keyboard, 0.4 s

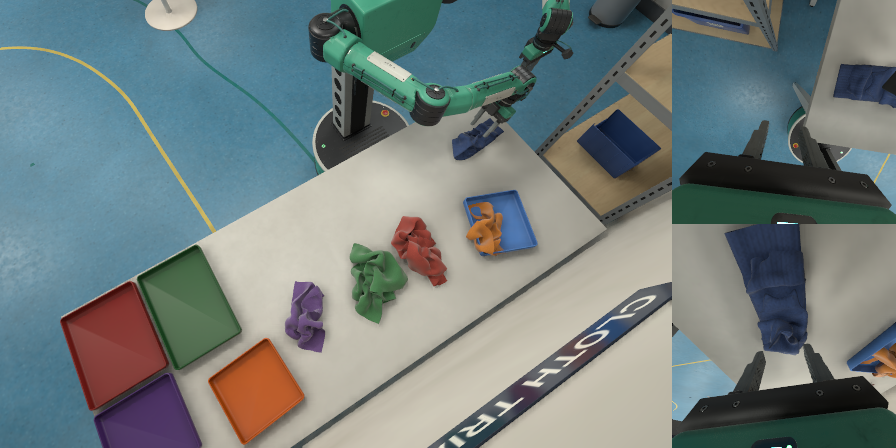R 524 1146 812, -35 90 -26, 59 0 -81, 56. L 692 1074 1014, 0 100 0, -85 0 -53, 44. Base. Camera 2015, -1 94 35, 100 1 0

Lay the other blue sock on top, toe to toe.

R> d6 r24 w4 i8 l11
